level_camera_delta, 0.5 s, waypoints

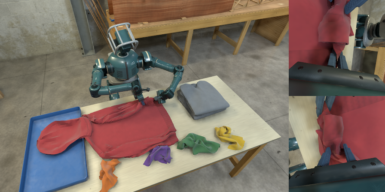R -14 1084 1032, 26 96 8, 30 0 -95, 40. L 95 1107 1089, -50 74 45, -14 -58 80, 8. Base. Camera 1938, 0 70 71, 100 0 0

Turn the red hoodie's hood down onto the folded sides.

R482436491500500500500 L500500500500500500496 B500500500
